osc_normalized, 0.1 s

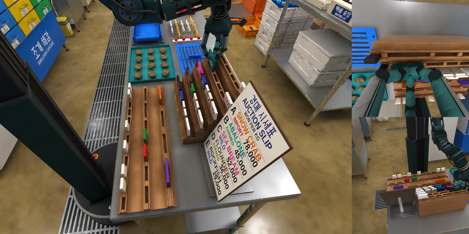R 572 -165 1010, -7 -7 -100, -78 -62 10, 3, tips 0 -7 150, 5 3 151, -14 8 152. Base. Camera 115 -682 1411, 31 58 -75, 87 -49 -3

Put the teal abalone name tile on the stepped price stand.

[-0.005, -0.014, -0.005, 0.000, 0.000, 0.000, 0.91, 0.000, 0.000, 0.000, 0.000, 0.000, 0.000, 0.000, 0.000, 0.000, 0.000, 0.000, 0.000]
